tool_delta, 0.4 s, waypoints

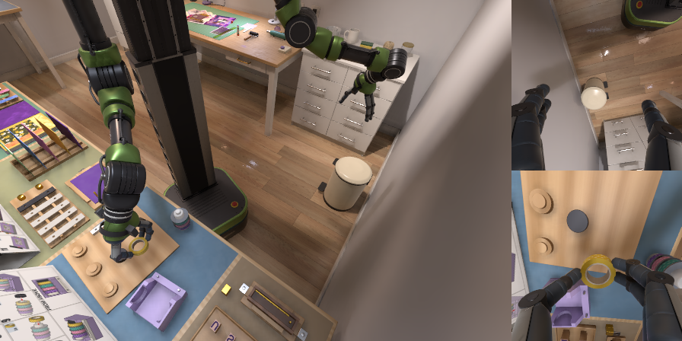R -317 662 276, 0 100 -1, 40 1 91, 42, tips 0 -29 145, 12 29 146, -12 30 147. L 448 593 867, 0 100 0, -59 0 81, 126, tips 0 75 145, 12 -74 147, -12 -74 147. Base. Camera 761, 2 76 65, 100 -3 0

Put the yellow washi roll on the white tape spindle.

R475612473499501527485t500511498i500490498m500488498 L500500500500500500500 B500500500
